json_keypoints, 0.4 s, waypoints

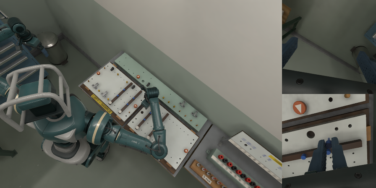R 314 -407 59, 1 0 -100, 93 -37 1, 12. L 339 362 194, 0 0 -100, 0 100 0, 110. Base. Camera -59 -402 1047, 40 6 -91, 34 -94 9
{"right": {"points": [312.4, -406.5, 178.8, 299.1, -400.9, 58.7, 328.4, -412.5, 59.0]}, "left": {"points": [339.3, 362.0, 314.5, 339.2, 426.8, 194.4, 339.2, 296.8, 194.5]}, "base": [0.0, 0.0, 0.000]}

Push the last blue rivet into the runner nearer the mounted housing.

{"right": {"points": [220.0, -484.6, 178.0, 211.0, -480.9, 58.0, 229.6, -488.2, 58.1]}, "left": {"points": [339.2, 361.8, 314.6, 339.2, 426.9, 194.6, 339.2, 296.9, 194.5]}, "base": [0.0, 0.1, 0.000]}
